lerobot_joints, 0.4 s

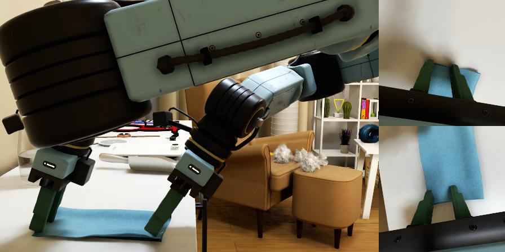R joints 72 -22 -101 77 -134 62 -109, 337 292 840, 35 44 -83, 66 -75 -11, 30. L joints 55 62 -67 102 53 -81 81, 477 402 837, 27 22 -94, 66 -75 1, 30. Torso joints 253. Camera -109 669 1069, 70 -70 -14, -71 -71 0
{"right_j1.pos": 72.0, "right_j2.pos": -21.8, "right_j3.pos": -100.7, "right_j4.pos": 76.7, "right_j5.pos": -134.5, "right_j6.pos": 62.4, "right_j7.pos": -109.2, "right_grip.pos": 27, "left_j1.pos": 55.4, "left_j2.pos": 62.3, "left_j3.pos": -66.6, "left_j4.pos": 102.0, "left_j5.pos": 53.4, "left_j6.pos": -81.5, "left_j7.pos": 81.0, "left_grip.pos": 27, "t1.pos": 253.2}

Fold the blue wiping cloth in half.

{"right_j1.pos": 73.1, "right_j2.pos": -21.2, "right_j3.pos": -100.0, "right_j4.pos": 77.7, "right_j5.pos": -132.9, "right_j6.pos": 63.4, "right_j7.pos": -109.9, "right_grip.pos": 27, "left_j1.pos": 56.4, "left_j2.pos": 63.1, "left_j3.pos": -67.2, "left_j4.pos": 102.2, "left_j5.pos": 55.0, "left_j6.pos": -81.1, "left_j7.pos": 78.9, "left_grip.pos": 28, "t1.pos": 252.6}
